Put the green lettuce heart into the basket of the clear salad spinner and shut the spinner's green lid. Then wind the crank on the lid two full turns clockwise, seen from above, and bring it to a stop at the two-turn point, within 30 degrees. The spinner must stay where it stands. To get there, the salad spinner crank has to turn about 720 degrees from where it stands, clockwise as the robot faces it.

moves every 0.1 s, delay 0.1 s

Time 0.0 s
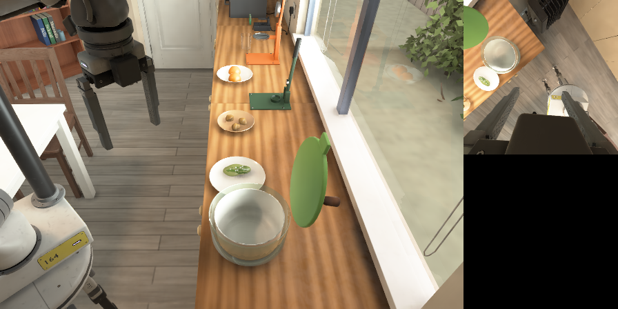C542 R458581356500600500430500428080e379551360

hold
R502505505500499500500
R505512513500497499500
R508521523499496499500
R511528531499494498500
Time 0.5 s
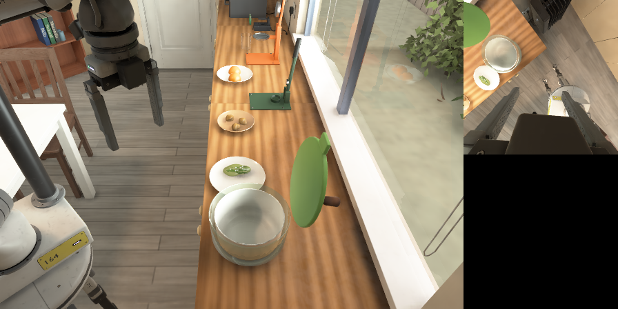C542 R459585359501600500432500427080e379551360

R513533536499493498500
R514535538500493498500
R514537539500492498500
R515537540499492498500
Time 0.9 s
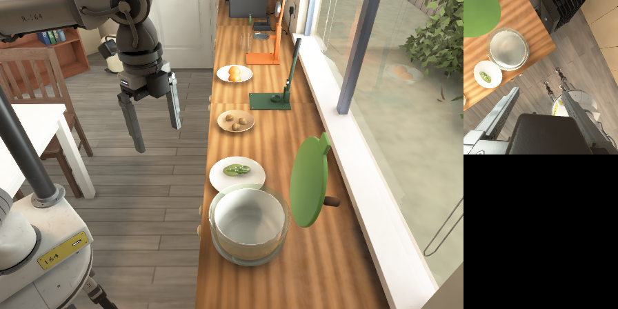C542 R465599374503600499439501420080e379551363

R515537540499492498500
R515537540500493498500
R514536539500492497500
R514536539500492497500
